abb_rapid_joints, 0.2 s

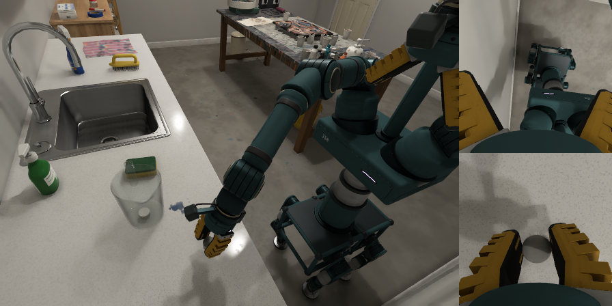R joints -24 78 -2 46 -33 42 32, 755 114 63, 43 6 -90, 15 -99 0, 27. L joints -11 10 3 83 -20 91 14, 488 213 450, 0 0 -100, 0 -100 0, 87. Torso joints 180. Camera 854 378 609, -34 -66 -67, -91 41 6
T_ROB_R: MoveAbsJ [-23.6,78.5,-2.4,45.8,-32.7,42.1,32.4], vmax, fine, tool0;
T_ROB_R: g_MoveTo 27.5;
T_ROB_L: MoveAbsJ [-10.8,10.2,2.7,83.5,-19.9,91.1,13.9], vmax, fine, tool0;
T_ROB_L: g_MoveTo 87.0;
Set_torso [180.5];

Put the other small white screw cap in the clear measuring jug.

T_ROB_R: MoveAbsJ [-24.5,70.5,-4.4,54.9,-33.9,37.7,34.2], vmax, fine, tool0;
T_ROB_R: g_MoveTo 20.6;
